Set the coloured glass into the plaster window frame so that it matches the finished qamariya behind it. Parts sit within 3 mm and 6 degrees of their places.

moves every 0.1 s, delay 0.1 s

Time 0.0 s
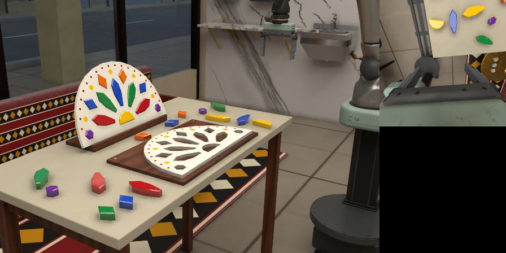C518 R588568668505600497414506551110e672494699

hold
R500497500
R500491500e500491500
R500483500e500482500
R500477500e500478500
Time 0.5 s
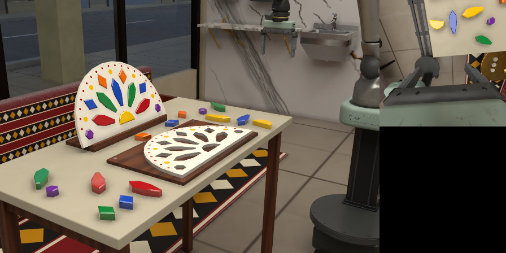C518 R588563668505600497414506551110e672490699

R500475500e501479500
R500477500e501480500
R500480500e500480500
R500481500e500480500
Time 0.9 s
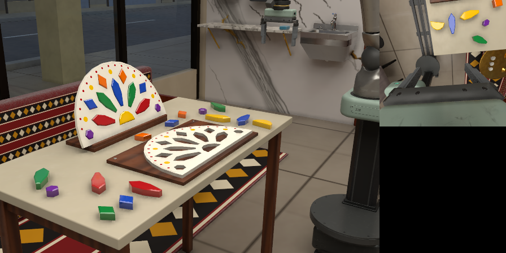C518 R588553668505600497414506551110e672481699

R500481500e500480500
R500484500e499480500
R500491500e499485500
hold
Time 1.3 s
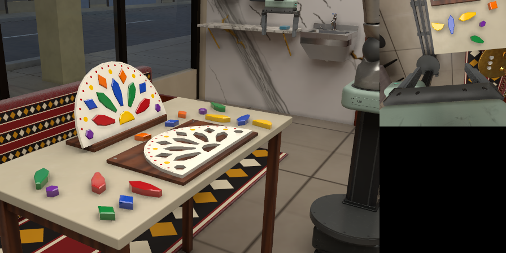C518 R588546668505600497414506551110e672473699

hold
hold
hold
R500500500
B502500500
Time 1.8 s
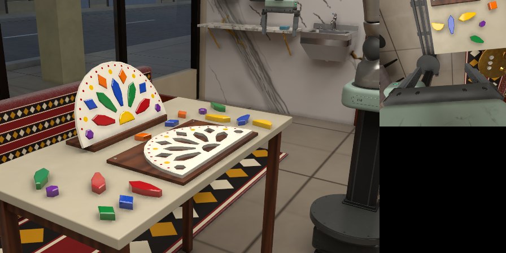C518 R589547668505600497414506551110e672473699

B506500500
B512500500
B517500500
B523500500
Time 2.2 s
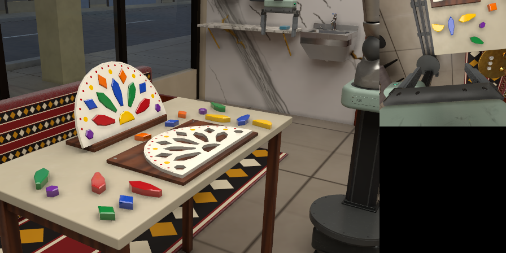C518 R587547665505600497414506551110e669473696

B528500500
B533500500
B538501500
B543501500
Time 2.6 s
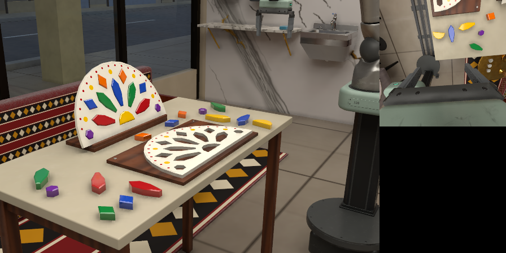C518 R580547654505600497414506551110e661473683

B547500500
B551500500
B555500501
B559500501
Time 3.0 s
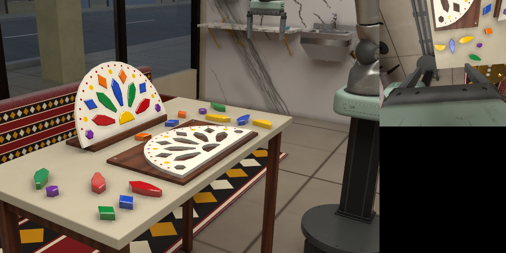C518 R568547636505600497414506551110e649473665

B562500500
B564500500
B567501500
B569501500
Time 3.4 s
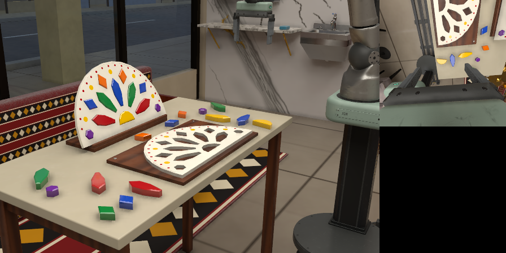C518 R553547612505600497414506551110e634473641

B570500500
B571500500
B573500501
B573500501
